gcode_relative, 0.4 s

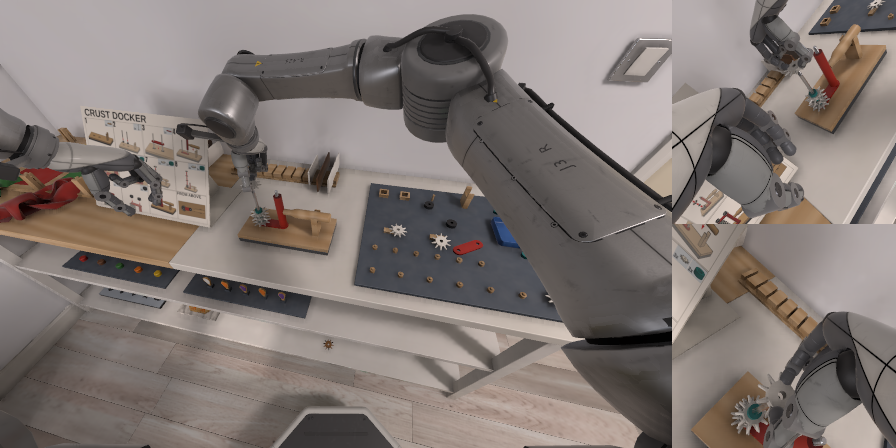R 635 220 162, -11 8 -99, 99 3 -11, 15, tips 15 25 124, 18 65 126, 7 49 67, -11 47 60. L 511 407 203, 0 0 -100, -78 62 0, 30, tips 15 -28 135, 26 -74 136, 7 -74 135, -11 -44 71. Base. Head 0 46. Camera 136 4 531, 70 0 -72, 0 -100 0

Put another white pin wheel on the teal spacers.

T1 G91 G1 X-0.8 Y0.3 Z-2.9 A0.0 B0.0 C0.0 S0.3
T2 G91 G1 X0.0 Y0.0 Z0.0 A0.0 B0.0 C0.0 S29.8
